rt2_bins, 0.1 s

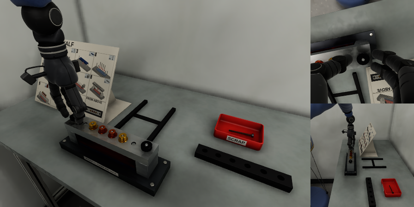R 579 3 127, 0 0 -100, 26 97 0, 38, tips 0 -31 176, 15 30 178, -15 29 178. Base. Camera 319 -420 435, 74 40 -54, 47 -88 -1

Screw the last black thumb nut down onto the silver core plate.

0 128 128 128 128 128 165 191 128 128 128 128 128 128 128 128 128 128 128 128
